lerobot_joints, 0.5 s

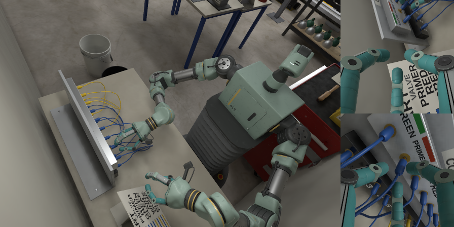R joints 46 36 -56 118 22 -89 149, 638 -178 183, 95 -1 -31, 16 -85 50, 30, tips 0 -23 147, 20 12 147, -20 12 147. L joints 72 28 -41 87 111 -87 64, 631 51 327, 34 -76 -56, -88 -5 -47, 26, tips 0 21 147, 18 -11 147, -19 -10 147. Torso joints 361. Base. Camera 790 150 1018, -44 -35 -83, -81 55 20
{"right_j1.pos": 46.5, "right_j2.pos": 35.9, "right_j3.pos": -56.0, "right_j4.pos": 117.7, "right_j5.pos": 22.2, "right_j6.pos": -89.3, "right_j7.pos": 148.6, "right_grip.pos": 21, "right_thumb_x.pos": 0.0, "right_thumb_y.pos": -23.1, "right_thumb_z.pos": 146.6, "right_index_x.pos": 19.9, "right_index_y.pos": 11.6, "right_index_z.pos": 146.5, "right_middle_x.pos": -19.7, "right_middle_y.pos": 11.8, "right_middle_z.pos": 146.9, "left_j1.pos": 72.0, "left_j2.pos": 28.0, "left_j3.pos": -41.5, "left_j4.pos": 87.1, "left_j5.pos": 111.5, "left_j6.pos": -87.3, "left_j7.pos": 63.7, "left_grip.pos": 18, "left_thumb_x.pos": 0.0, "left_thumb_y.pos": 20.9, "left_thumb_z.pos": 146.6, "left_index_x.pos": 17.9, "left_index_y.pos": -10.7, "left_index_z.pos": 146.8, "left_middle_x.pos": -18.5, "left_middle_y.pos": -10.4, "left_middle_z.pos": 146.6, "t1.pos": 360.8, "forward.pos": 0.0, "left.pos": 0.0, "turn_left.pos": 0.0}

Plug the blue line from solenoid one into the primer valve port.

{"right_j1.pos": 46.7, "right_j2.pos": 35.8, "right_j3.pos": -55.8, "right_j4.pos": 117.7, "right_j5.pos": 22.6, "right_j6.pos": -89.6, "right_j7.pos": 148.5, "right_grip.pos": 9, "right_thumb_x.pos": 0.0, "right_thumb_y.pos": -13.8, "right_thumb_z.pos": 146.7, "right_index_x.pos": 12.8, "right_index_y.pos": 7.5, "right_index_z.pos": 146.6, "right_middle_x.pos": -10.9, "right_middle_y.pos": 6.4, "right_middle_z.pos": 147.0, "left_j1.pos": 72.0, "left_j2.pos": 28.0, "left_j3.pos": -41.5, "left_j4.pos": 87.1, "left_j5.pos": 111.5, "left_j6.pos": -87.3, "left_j7.pos": 63.7, "left_grip.pos": 18, "left_thumb_x.pos": 0.0, "left_thumb_y.pos": 20.9, "left_thumb_z.pos": 146.7, "left_index_x.pos": 18.4, "left_index_y.pos": -10.6, "left_index_z.pos": 147.1, "left_middle_x.pos": -19.1, "left_middle_y.pos": -11.1, "left_middle_z.pos": 147.3, "t1.pos": 360.8, "forward.pos": 0.0, "left.pos": 0.1, "turn_left.pos": 0.0}
